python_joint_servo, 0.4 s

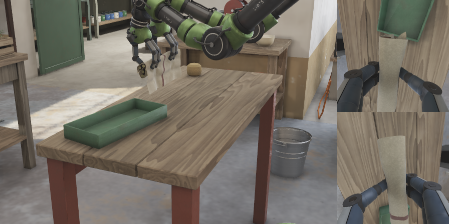R joints -14 41 75 -5 -96 -167, 654 -73 159, -34 0 -94, -94 0 34, 13, tips 0 -15 144, 12 16 146, -12 16 146. L joints -14 40 76 -5 -96 -167, 652 78 158, -34 0 -94, 94 1 -34, 15, tips 0 15 145, 12 -17 146, -12 -18 146. Torso joints 599. Base. Camera -108 1417 511, 43 -84 -33, -89 -45 -1
right.servo_j([-0.249, 0.711, 1.306, -0.083, -1.675, -2.918])
right.gripper.move(0.013)
right.move_thumb(0.000, -0.015, 0.144)
right.move_index(0.012, 0.016, 0.146)
right.move_middle(-0.012, 0.016, 0.146)
left.servo_j([-0.243, 0.699, 1.325, -0.088, -1.677, -2.916])
left.gripper.move(0.015)
left.move_thumb(0.000, 0.015, 0.145)
left.move_index(0.012, -0.017, 0.146)
left.move_middle(-0.012, -0.018, 0.146)
torso.move(0.599)
base.move(0.000, 0.000, 0.000)

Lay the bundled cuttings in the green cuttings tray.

right.servo_j([-0.249, 0.712, 1.305, -0.083, -1.675, -2.918])
right.gripper.move(0.000)
right.move_thumb(0.000, -0.009, 0.141)
right.move_index(0.012, 0.010, 0.144)
right.move_middle(-0.012, 0.011, 0.145)
left.gripper.move(0.000)
left.move_thumb(0.000, 0.007, 0.142)
left.move_index(0.012, -0.010, 0.144)
left.move_middle(-0.012, -0.011, 0.144)
base.move(-0.001, 0.018, -0.006)
